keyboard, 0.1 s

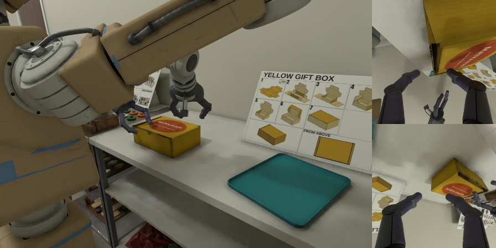R 10 209 672, 10 77 63, -99 0 16, 49, tips 0 -33 146, 0 32 147. L -173 284 796, 66 63 -41, 65 -21 73, 55, tips 0 35 146, 0 -37 147. Base. Camera 1178, -1 33 94, 100 3 0

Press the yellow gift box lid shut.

L> a10 r17 w5 z2
